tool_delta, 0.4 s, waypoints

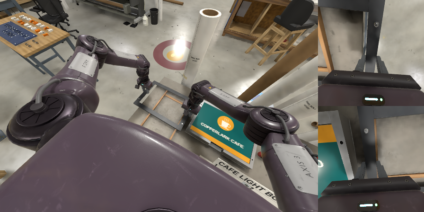R 208 698 335, 0 100 0, -84 0 54, 32. L -108 698 540, 0 100 1, -84 -1 54, 32. Base. Head 32 60. Camera 1608, 0 87 50, 100 0 0

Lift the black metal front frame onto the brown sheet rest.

R500500504500500500514 L500499504501500500514 B500500500 E499500
